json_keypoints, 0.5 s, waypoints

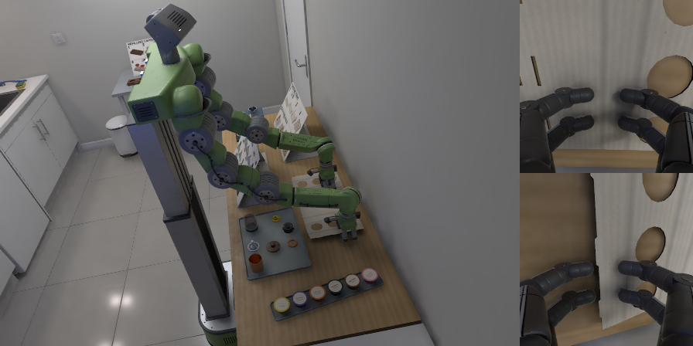R 553 -208 11, 0 24 -97, -1 97 24, 25, tips 18 -21 131, 18 20 131, -18 21 130, -18 -21 131. L 554 88 0, 1 0 -100, -1 100 0, 26, tips 18 21 131, 18 -21 131, -18 -22 131, -18 22 131. Base. Camera 257 -1236 1203, -1 79 -61, 98 -11 -15
{"right": {"points": [552.4, -236.3, 127.2, 552.7, -229.5, 5.2, 552.4, -185.6, 16.1], "thumb": [18.2, -20.8, 130.6], "index": [18.4, 20.4, 131.0], "middle": [-18.4, 21.3, 130.4], "ring": [-18.4, -20.7, 130.8]}, "left": {"points": [553.3, 87.8, 119.9, 554.3, 110.8, -0.1, 554.5, 64.5, 0.0], "thumb": [18.4, 21.1, 130.8], "index": [18.4, -21.1, 130.7], "middle": [-18.4, -21.8, 130.9], "ring": [-18.4, 21.8, 130.8]}, "base": [0.0, 0.0, 0.000]}

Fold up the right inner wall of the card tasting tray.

{"right": {"points": [553.9, -222.5, 124.7, 554.3, -219.4, 2.6, 554.0, -174.4, 12.4], "thumb": [18.2, -20.5, 130.8], "index": [18.4, 21.3, 131.0], "middle": [-18.4, 21.5, 130.5], "ring": [-18.4, -20.2, 130.5]}, "left": {"points": [549.2, 89.2, 104.8, 549.4, 120.6, -15.2, 549.7, 57.7, -15.2], "thumb": [18.3, 27.5, 135.6], "index": [18.4, -30.4, 136.5], "middle": [-18.4, -25.9, 132.9], "ring": [-18.4, 24.8, 132.8]}, "base": [0.1, 0.1, 0.000]}
